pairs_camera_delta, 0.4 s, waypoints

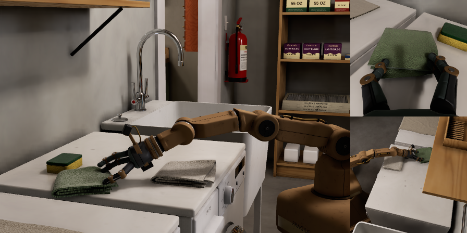R -177 146 1219, -88 48 -6, -23 -30 93, 76, tips 0 -46 122, 10 44 123, -10 44 124. Camera 415, -1 -98 -20

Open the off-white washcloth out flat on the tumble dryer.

position x=-20 y=+2 z=+1 rotation rx=-1.9 ry=-2.1 rz=+7.9 grip=+2 thumb thumb_x=+0 thumb_y=-1 thumb_z=-1 index index_x=+0 index_y=+0 index_z=+0 middle middle_x=+0 middle_y=+1 middle_z=-1
